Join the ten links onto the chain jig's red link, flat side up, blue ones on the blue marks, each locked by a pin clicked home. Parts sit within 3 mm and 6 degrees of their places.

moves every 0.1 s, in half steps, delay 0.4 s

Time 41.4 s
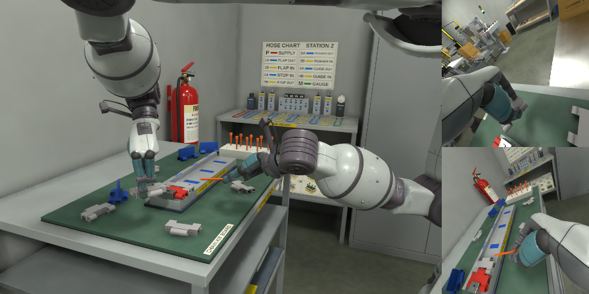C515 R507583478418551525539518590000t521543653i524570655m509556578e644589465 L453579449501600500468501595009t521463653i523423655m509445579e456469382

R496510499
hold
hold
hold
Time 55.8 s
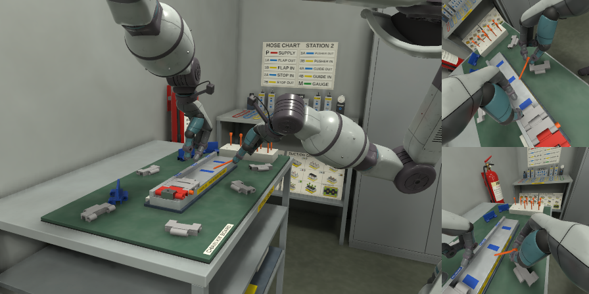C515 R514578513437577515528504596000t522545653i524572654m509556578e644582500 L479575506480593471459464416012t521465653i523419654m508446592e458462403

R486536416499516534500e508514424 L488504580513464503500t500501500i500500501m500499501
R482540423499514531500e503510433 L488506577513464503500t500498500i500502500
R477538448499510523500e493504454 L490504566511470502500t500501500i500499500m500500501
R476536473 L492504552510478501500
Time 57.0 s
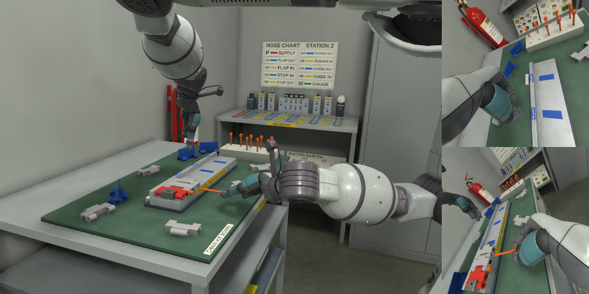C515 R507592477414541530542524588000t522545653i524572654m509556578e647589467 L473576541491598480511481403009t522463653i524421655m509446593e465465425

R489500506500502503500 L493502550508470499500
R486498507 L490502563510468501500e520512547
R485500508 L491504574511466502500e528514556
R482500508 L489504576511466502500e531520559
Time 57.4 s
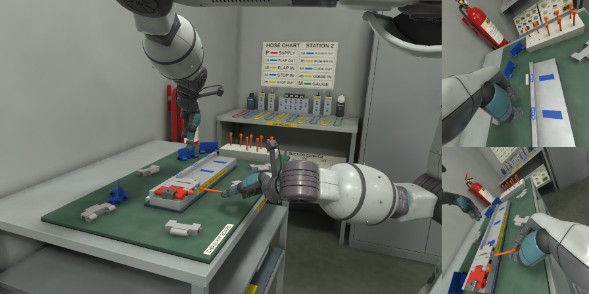C515 R507592477414540530542523588000t522545653i524572654m509556578e647589467 L473576542492598480514481403009t522463653i524421655m509446593e465465426

R474500512 L490502579511466502500e535522560
R470502510 L490504579511466502500
R465500512 L491506580512464505500
R467498513t501506498i500494498e468496509 L488504580512464505500
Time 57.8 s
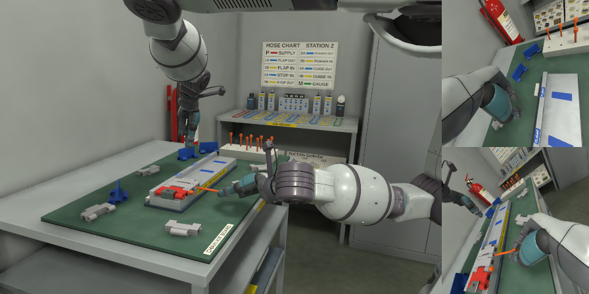C515 R504592478413539531542524588000t522545653i524572654m509556578e645589467 L471577554496599485535487407009t522463653i524421655m509446593e469468435

R477498511t500502500i500498500 L490506579513466503500
Rt500499500i500501500 L491508577513466503500
R495500503 L493514571511464502500e564534570
R496500502i500501500 L493520566510466504500
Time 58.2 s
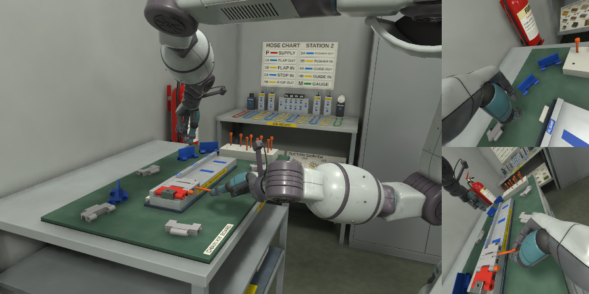C515 R498592480413539531542524588000t522545653i524572654m509556578e639589467 L469577571498600492557494418009t522463653i524421655m509446593e477473448

Rt501499500i500501500 L493530547507478504500
R501500498t501497500i500503500 L498536527505490504500
R503502497t500493500i499506500m500498503 L496524510
R508502494t500493500m500500505
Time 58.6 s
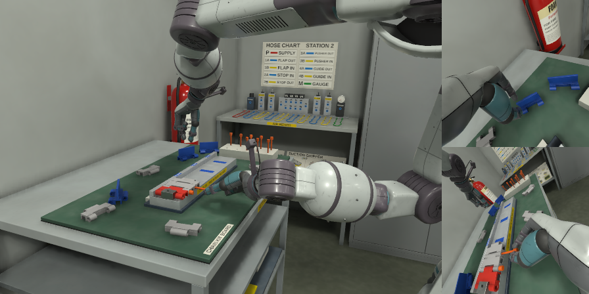C515 R495592482413539531542524588001t521544653i524574655m509556578e636588469 L467579587499600499576500435009t522463653i524421655m509446593e488481462

R529500488t500494500m500499510
R550500480 L501502498
R540502485m500501505
R517500493m500500503
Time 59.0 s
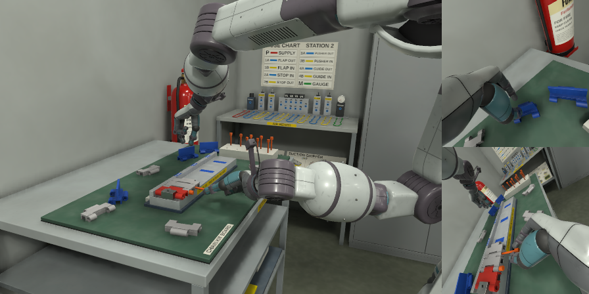C515 R495592482413539531542524588005t522541653i524577655m509556579e636589468 L466585594498600502582503443009t522463653i524421655m509446593e497488469

R500500500m500500503e498498506
Rm500500503
Rm500500502
R500500497m500500502 L500504500
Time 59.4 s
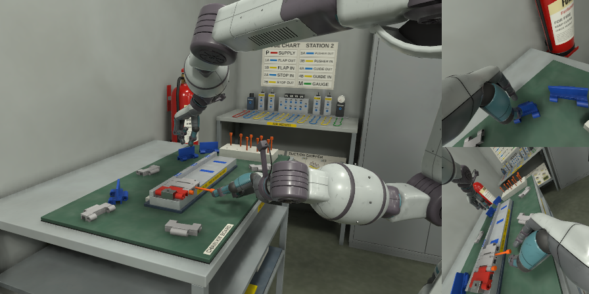C515 R502592479413539531542524588012t522536653i523580655m509555588e643589467 L466585593497600502582504443009t522463653i524421655m509446593e497488469

R496494486500494497500 L500522500
R490492475500488497500 L500542500500502500500t500499500i500501500
R486492480500490497500 L500548500t500496500i500504500
R484496491500494497500 L499536502500502500500
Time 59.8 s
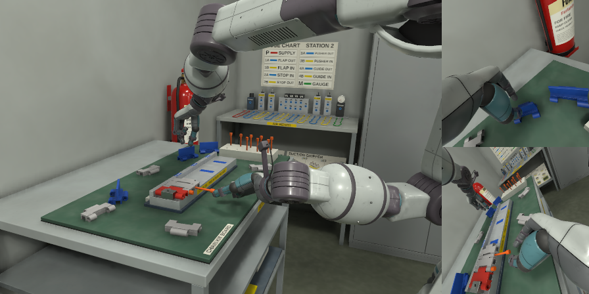C515 R502592479413539531542524588012t522535653i523580655m509555591e643589468 L465585594497600502582504443009t522463653i524421655m509446593e497488469

R477496501 L499518502t499496500i500504500
R474498509500498500500e476496509 L500508497t499496500i500504500
R471496512i500501500e474496512 L501504498i501504500
R470498513e474496509 Lt500496500i500504500
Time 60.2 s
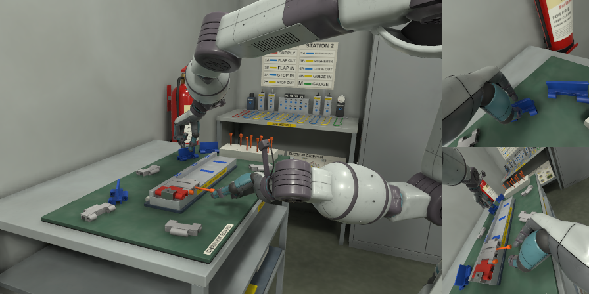C515 R501591475413541526538523590012t522535653i523580655m509555593e642589467 L466592593497600502582503443007t522462653i524422655m509446593e499493470

R467500513e472496505 Lt500496500i500504500
R464500514i500501501e472496507 Lt500496500i500504500
R464500514 L497500500t500496500i500499500
R466502515i500501501 L498498499t500498499i500502499
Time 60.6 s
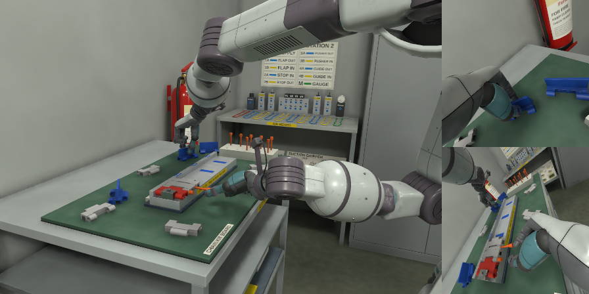C515 R497591476413541525537523590012t522535653i523580654m509555593e638589468 L466594593497600502581504442000t521457653i524427655m509446593e500495470

R467500513 L497490500t501495498i501506498m500500497e494486500
R470500513 L499482502t501493497i502511497m500501496e493480499
R478500510i500501500 L499468502e488472495
L497456500t501492497m500500496e485468492
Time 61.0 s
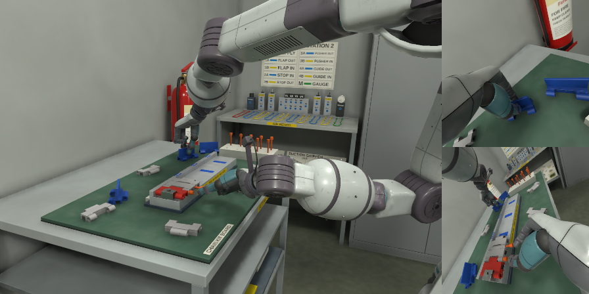C515 R491590478413542525537523590012t522535653i523581655m509555593e633588469 L466594593497600502581503442000t521454653i524430655m509446593e500495470

L497468500m500500496
L499492502m500500496
Lm500500496
hold
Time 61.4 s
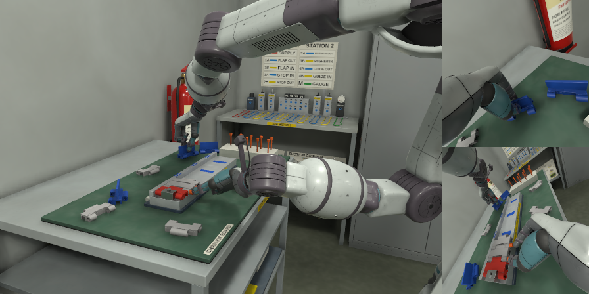C515 R488590479413542526538523590012t522535653i523580655m509555593e630588469 L466590593497600502582504442000t521453653i525432655m509446590e498492470

Lt501492498m500500496
Ri500502501
L496506499m500500497
L494508500
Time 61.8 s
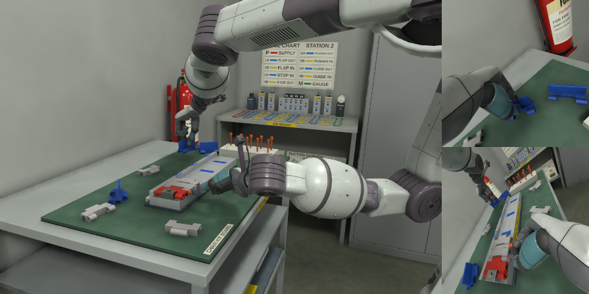C515 R488590479413542526538523590012t522535653i523581655m509555593e630587468 L466586593497600502582504442000t521453652i525432655m509446585e497489469

Lm500499498
hold
hold
hold
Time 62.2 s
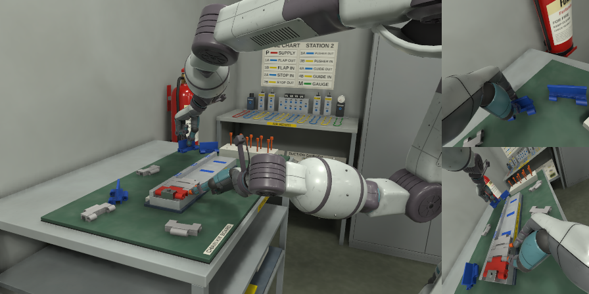C515 R488590479413542526538523590012t522535653i523581655m509555593e630587468 L466586593497600502582504442000t521453653i525432655m509446581e497489469

L499488489500510500500
L501474474500520500500
L503466452500528500500
Ri500503501 L508476433500534497500e420450422
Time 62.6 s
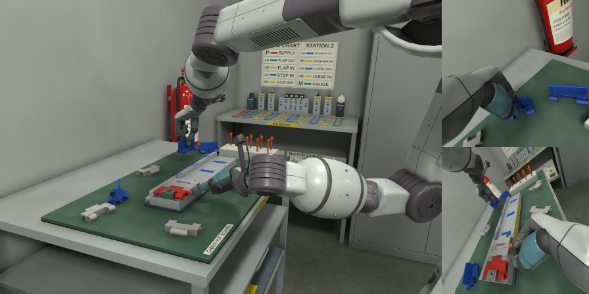C515 R488590479413542526538523590012t522535653i523581655m509555593e630587468 L466586593497600502582504442000t521453653i525432655m509445579e497489469

L510482421500538497500e421452412
R486502507 L513486416500540497500e426456408
R503502500 L516490413500540497500e434464408
R522498496500496500500i500499500 L515492410498540496500e442468409
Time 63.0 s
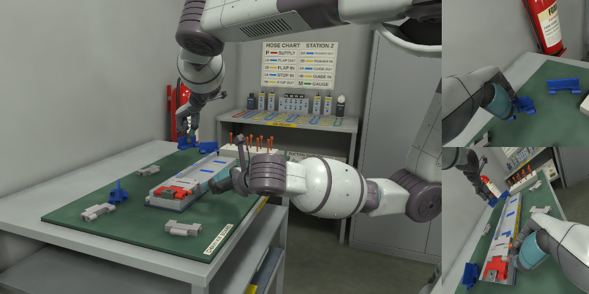C515 R488590479413542526538523590012t522535653i523580655m509555593e630587468 L467581588496600503574504433000t521453653i525432655m509445579e489483462

R543482506502492489500i500497499 L515488410497540497500e449468410
R554464523503488479500t500504499i501493498m500499498 L518486407498540499500e456466414
R547460549502486470500t500500501i500498500m500499500 L521486407500538497500e463462417
R537466570503484466500t500499500 L520486408500538497500e469456423
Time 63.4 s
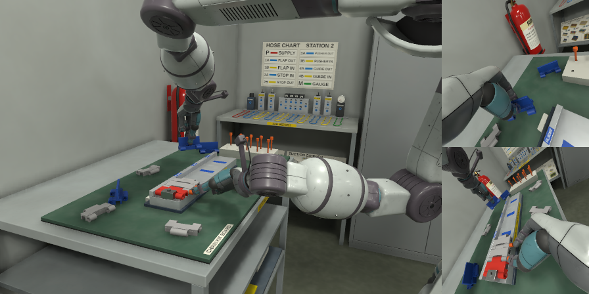C515 R489590479413542525537523590013t522535653i523582656m509555593e631587468 L471578569497600504550505414000t521453653i525432655m509445579e474474443

R528474583503484463500t500502500i500498500m500501500 L517490408497538497500e474458427
R524478591502484464500t500501500i500501500m500501501 L515492407497540497500e473480418
R522476594502484464500i500501500 L517488408497540497500e474498408
R523478595503484466500 L517490408500538497500e479498412
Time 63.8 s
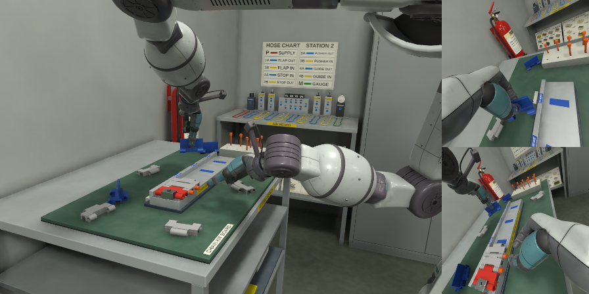C515 R498585485419555519533516593009t522537653i523578655m509554592e637587475 L475575551498600504525505403000t521453653i525432655m509445579e465467425

R522478596503484466500 L518492412500538497500e483508413
R522480599503486466500 L517496414498540499500e486520413
R521482601503486463500 L514506417498540499500e489532419
R521482601503484463500 L512516423498536499500e492540427
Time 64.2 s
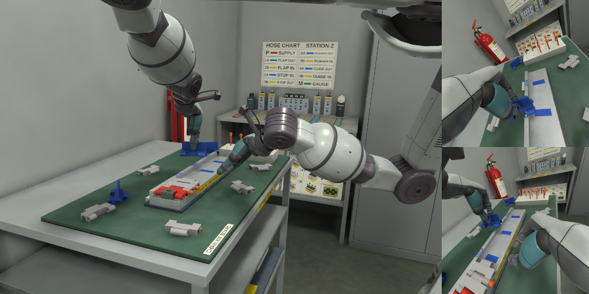C515 R504581504434574512525507597009t522537653i523579655m509555593e637584491 L478573532500600504497504400000t521453653i525432655m509445579e459463408

R521480601502484464500 L506528441497524497500e497538449
R521480601503484466500 L502532464t502492497m500499499e500528473
R521482604503484466500 L500524484e501516490
R521484604502484464500 Le500506497
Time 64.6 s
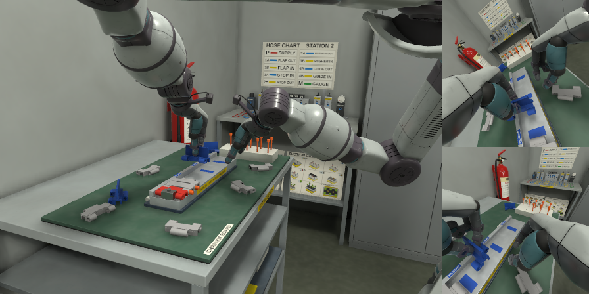C515 R509578524453588508515499599010t522537653i523579655m509555593e635577508 L482573514500600504470504405000t521453653i525432655m509445579e457466390

R521482601502486464500
R521484598503486466500
R519484597503484466500
R519484597502484467500e493440560
